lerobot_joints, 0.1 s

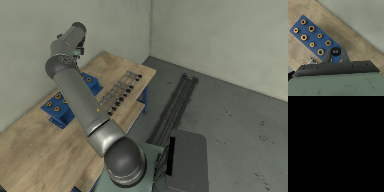R joints 30 68 -58 51 -100 -88 76, 564 -489 272, 41 24 -88, 49 -87 -1, 29. Torso joints 584. Base. Camera -50 78 827, 14 -58 -80, -97 -24 0
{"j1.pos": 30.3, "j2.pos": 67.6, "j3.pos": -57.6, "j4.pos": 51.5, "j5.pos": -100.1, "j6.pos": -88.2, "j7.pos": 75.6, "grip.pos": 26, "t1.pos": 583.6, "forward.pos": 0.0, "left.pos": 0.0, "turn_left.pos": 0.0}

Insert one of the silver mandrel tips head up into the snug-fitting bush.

{"j1.pos": 30.2, "j2.pos": 69.0, "j3.pos": -57.0, "j4.pos": 52.3, "j5.pos": -99.6, "j6.pos": -87.0, "j7.pos": 74.4, "grip.pos": 0, "t1.pos": 583.7, "forward.pos": 0.0, "left.pos": 0.0, "turn_left.pos": 0.0}
